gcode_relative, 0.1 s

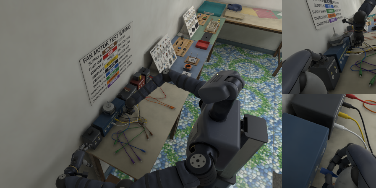R 636 -190 39, 43 33 -84, -12 -90 -42, 0, tips 17 35 106, 19 55 108, 6 45 64, -10 42 57, -21 41 51. L 638 242 152, -16 -58 -80, -44 76 -47, 96, tips 15 12 123, 21 -106 124, 4 -106 125, -13 -107 122, -28 -104 102. Camera 188 613 1166, 25 -67 -70, -93 -37 1

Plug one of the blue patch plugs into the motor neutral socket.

T1 G91 G1 X0.9 Y0.7 Z0.1
T1 M100 (thumb) -0.4 -5.0 3.0
T1 M100 (index) -1.1 4.6 3.8
T1 M100 (ring) -0.7 0.1 -1.1
T2 G91 G1 X0.0 Y-0.1 Z0.0
